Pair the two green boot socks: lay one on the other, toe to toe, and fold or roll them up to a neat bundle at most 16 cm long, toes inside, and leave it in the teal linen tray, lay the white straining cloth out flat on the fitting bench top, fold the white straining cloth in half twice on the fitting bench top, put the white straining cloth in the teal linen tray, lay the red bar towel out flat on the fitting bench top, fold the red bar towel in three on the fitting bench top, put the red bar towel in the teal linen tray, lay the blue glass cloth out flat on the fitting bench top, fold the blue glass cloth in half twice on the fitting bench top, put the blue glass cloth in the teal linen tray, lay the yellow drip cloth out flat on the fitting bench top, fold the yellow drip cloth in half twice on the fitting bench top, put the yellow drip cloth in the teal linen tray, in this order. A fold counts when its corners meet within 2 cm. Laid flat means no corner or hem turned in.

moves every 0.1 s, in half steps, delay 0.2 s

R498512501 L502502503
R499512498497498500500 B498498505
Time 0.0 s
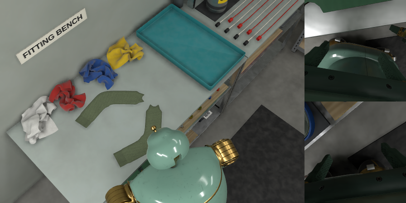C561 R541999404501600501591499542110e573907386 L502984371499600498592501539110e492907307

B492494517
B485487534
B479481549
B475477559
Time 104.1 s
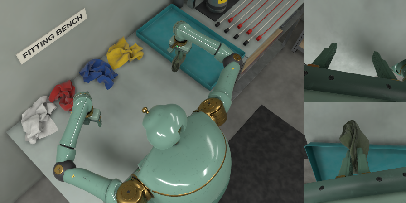C561 R546850512501600501412500548010e612813475 L432853413499600499599501483080e425818348

R584526532498518501500
R581532534498516501500
R571542531498514501500
R560550527498512501500
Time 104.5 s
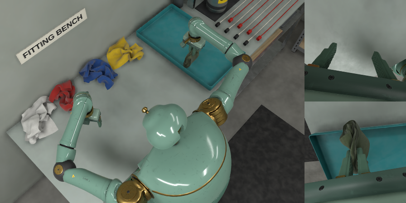C561 R563852519501600501420500560010e621808470 L432854413499600499599501483080e425818348

R546546521499508498500
R534536515499506498500
R518524507498504501500
hold
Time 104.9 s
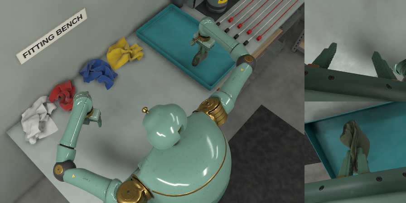C561 R576859526501600501426501567010e624808468 L432854413499600499599501483080e425818348

R503510498
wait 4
R502510499
R502512499498502501500
hold
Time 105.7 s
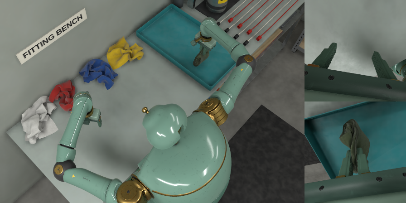C561 R578861527501600501427500568010e624808468 L432853413498600499599501483080e425818348

hold
hold
hold
hold
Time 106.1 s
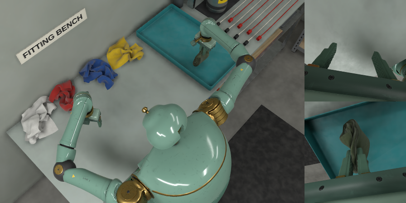C561 R578862527501600501427500568010e624808468 L432853413498600499599501483080e425818348

hold
hold
hold
R505514496501500504500
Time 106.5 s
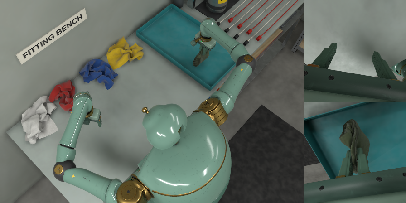C561 R578862527501600501427500568010e624808468 L432854413498600499599501483080e425818348

R508520494503500508500
R511526492507500512500
R514532489510500517500
R516534488514500519500
